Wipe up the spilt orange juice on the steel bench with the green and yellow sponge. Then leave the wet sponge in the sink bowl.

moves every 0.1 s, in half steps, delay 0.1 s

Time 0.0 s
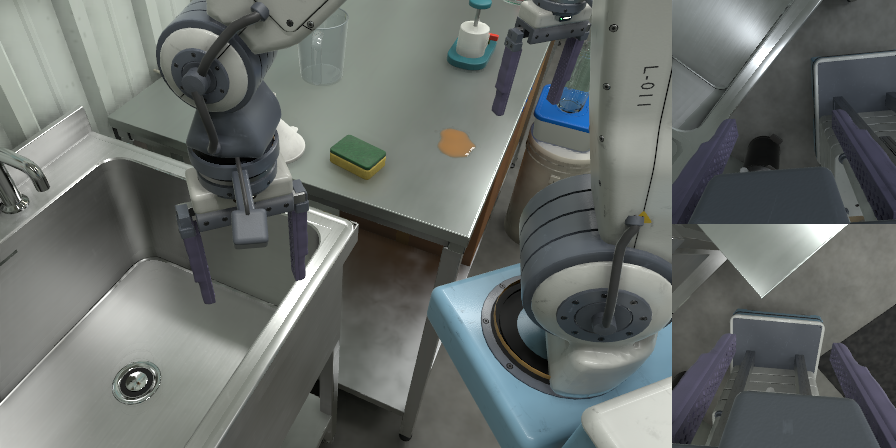C547 R570609413500600500594500533080e615506371 L482611333500600500594500534080e538501321

hold
R513500503500496500500 L503504513
R533500509500490500500 L510510534503500500500
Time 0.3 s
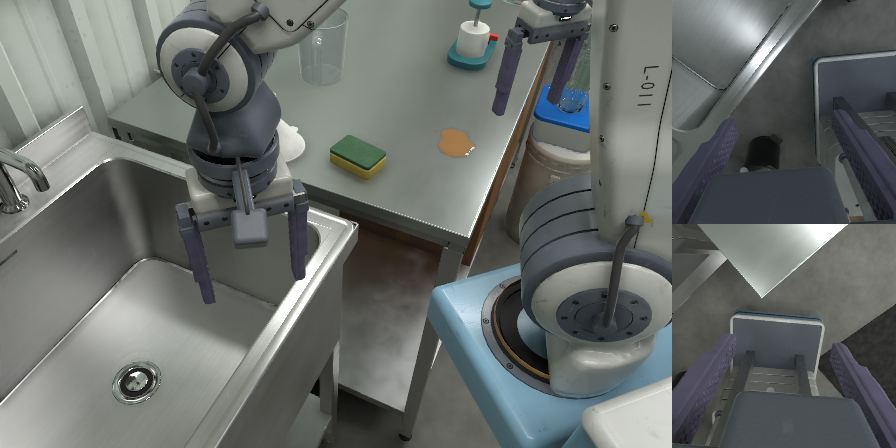C547 R570609413500600500594500533080e616506371 L482611333500600500594500534080e538501321

R565498519500480500500 L518522566504500502500
R594498528500472500500 L528532596507502502500
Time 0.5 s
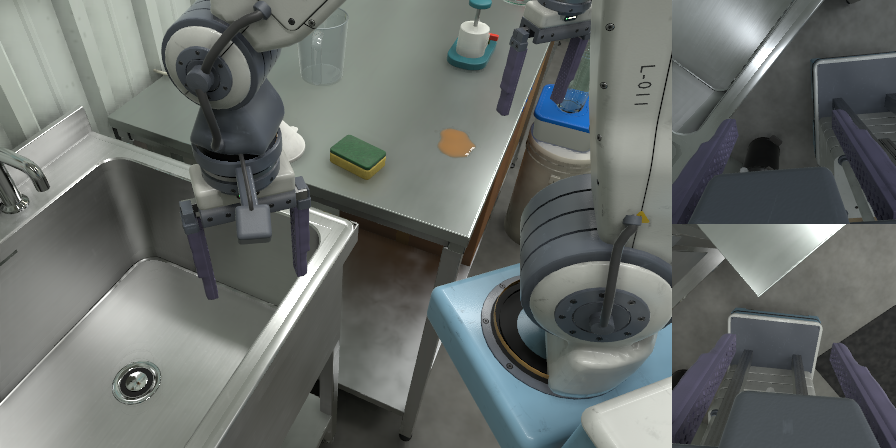C547 R573609414500600500593500536080e616506371 L483612336500600500594500534080e537501322

R619498536500466500500 L536540621507502502500
R634500539500464500500 L539544634508500504500
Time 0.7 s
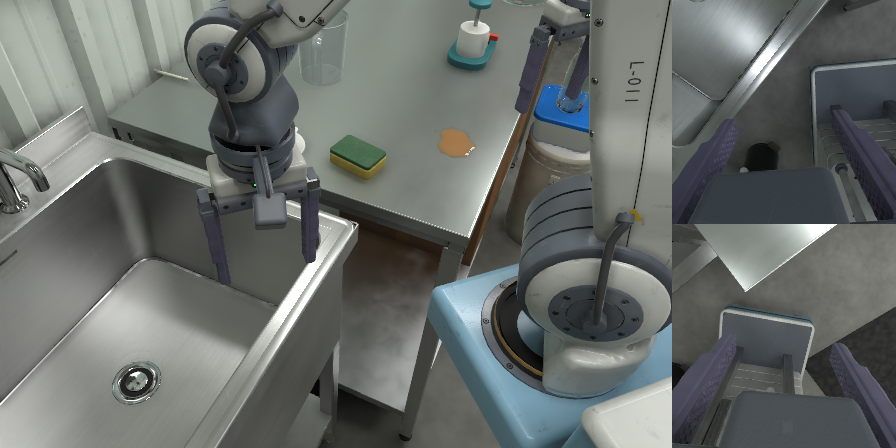C547 R580609416500600500590500543080e620505370 L485615344499600502594500533080e537501323

R640500539500464500500 L541546640508498504500
R643502540502466499500 L540546641510496502500
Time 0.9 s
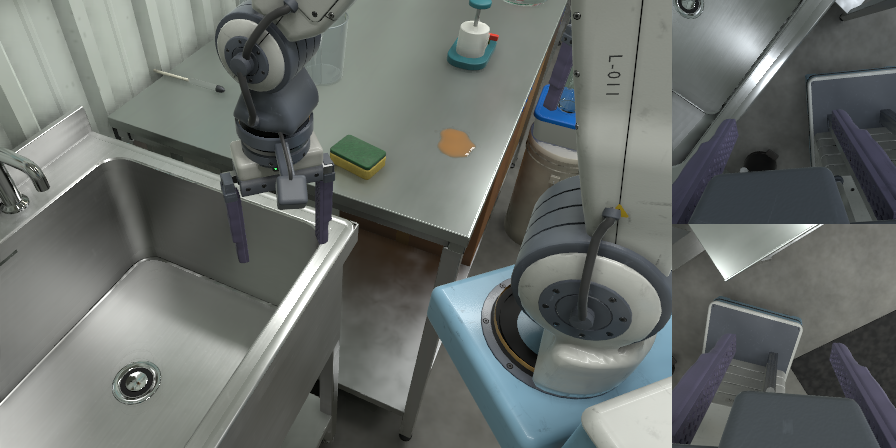C547 R591609419499600500585501552080e624504370 L488618354498600504594500533080e535502326

R641502541502466499500 L540546641510494502500
R640502539500468497500 L538544643511492504500
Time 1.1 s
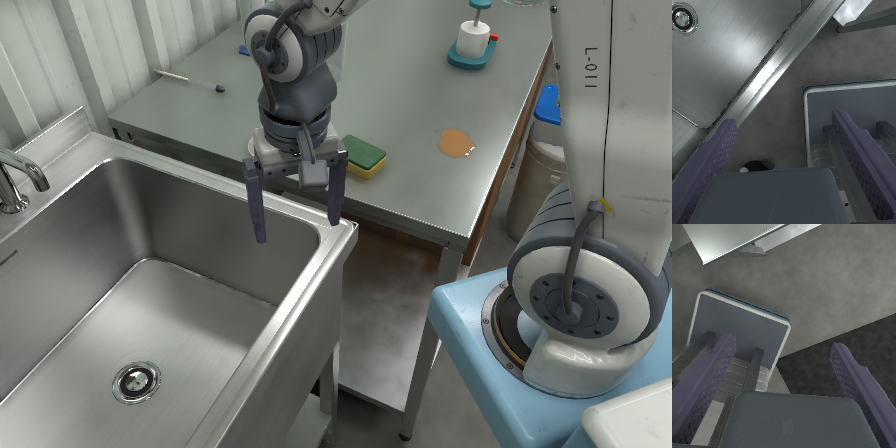C547 R602609422499600500580501560080e629503369 L492622365498600506594500534080e533503331

R623500535500472497500 L540544644511490504500
R598500527500478497500 L540544644511486504500
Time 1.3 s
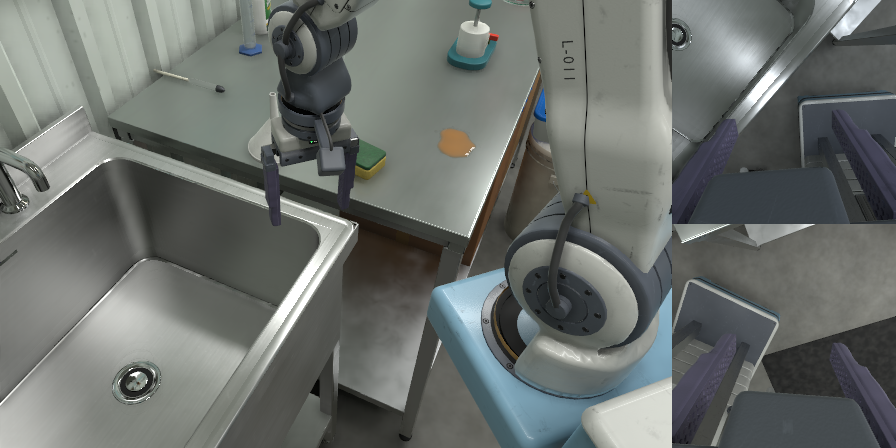C547 R613610425499600500574501567080e632502369 L495625376496600508593501536080e531505337

R564500517 L541544643510484502500
R536500509 L540544644511480504500
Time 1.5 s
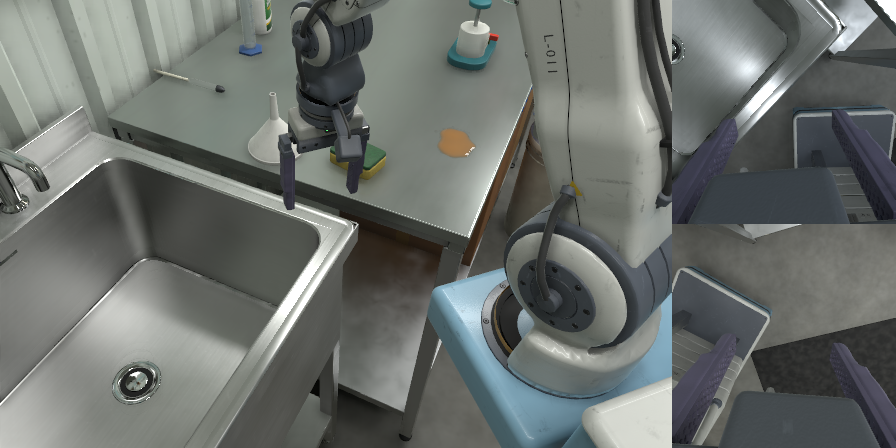C547 R621610426499600500570501571080e634502369 L498629387495599510592501540080e530507344

L538544643511478504500
L540542641509474505500
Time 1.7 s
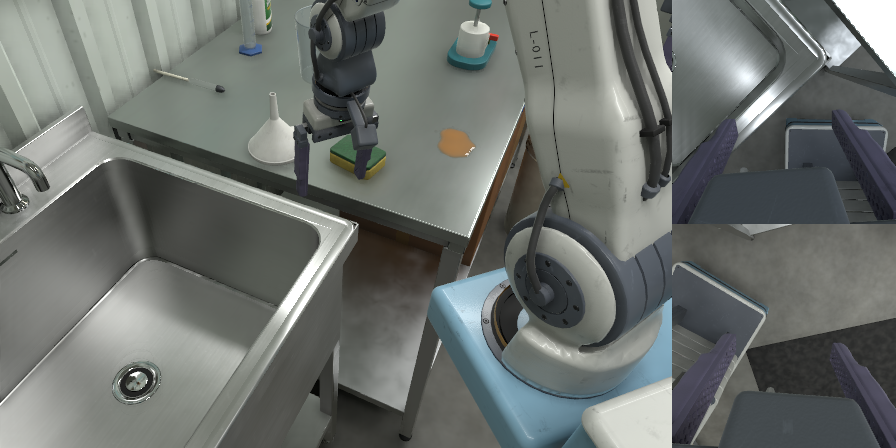C547 R624610427500600500569500572080e635502369 L502632398493599512590501544080e530510351

L539542640509472505500
L540542641509470505500
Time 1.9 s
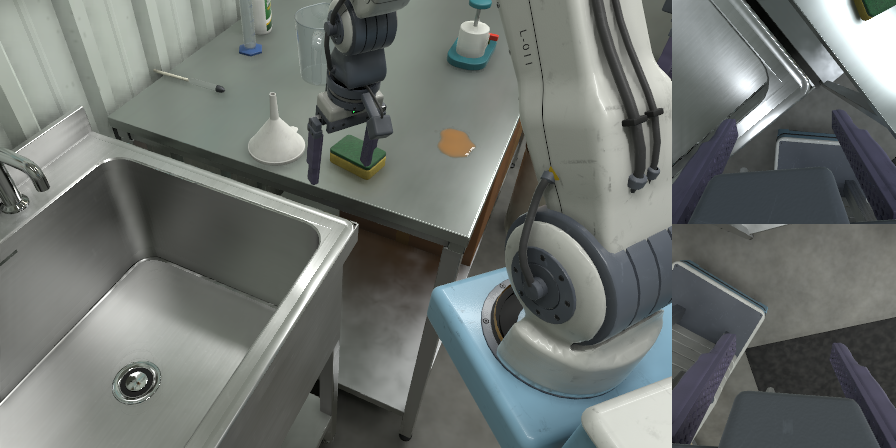C547 R624610427500600500569500572080e636502369 L505636409491599514586501551080e530514359

L540544641509470505500
L538544643509468505500
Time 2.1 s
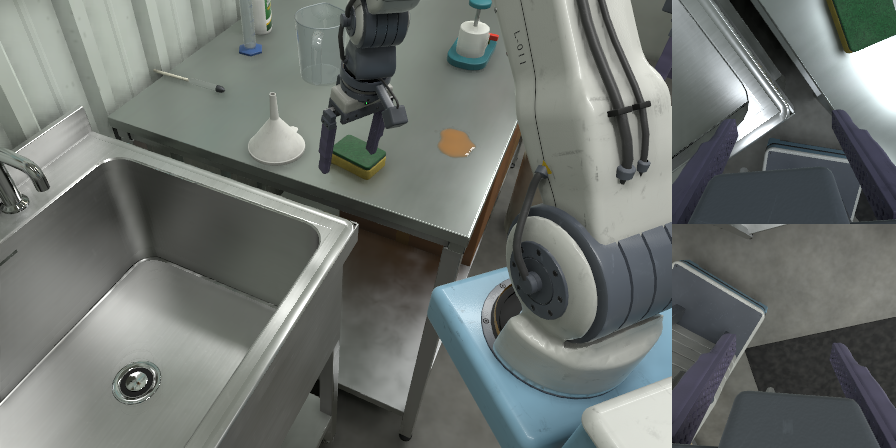C547 R624610427500600500569500572080e636502369 L509639420489598515582501558080e532518366

L536544639507466505500
L535544638508464506500
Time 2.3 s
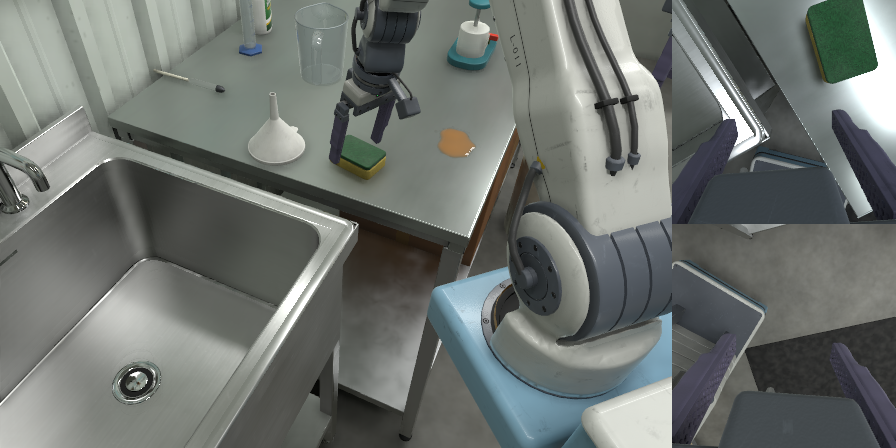C547 R624610427500600500569500572080e636502369 L512643432486598516577500564080e534524373

L530538621507466505500
L526530596507472505500
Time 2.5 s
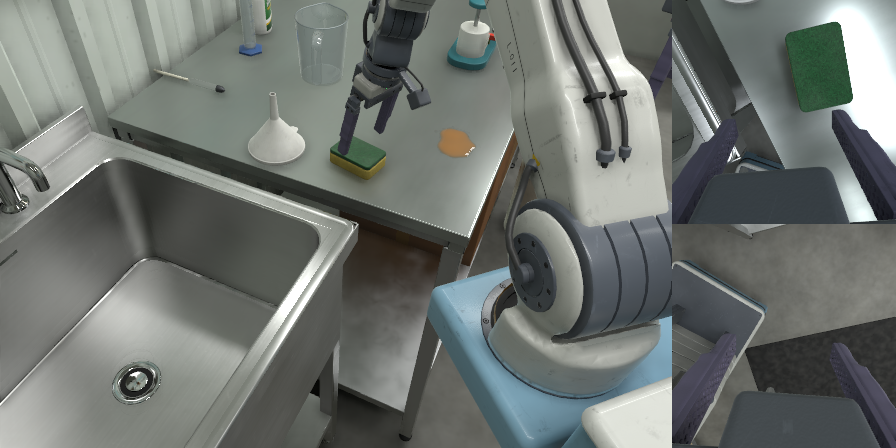C547 R624610427500600500569500572080e636502369 L515646442483597516570501572080e537530380

L517518561505482503500
L510510534
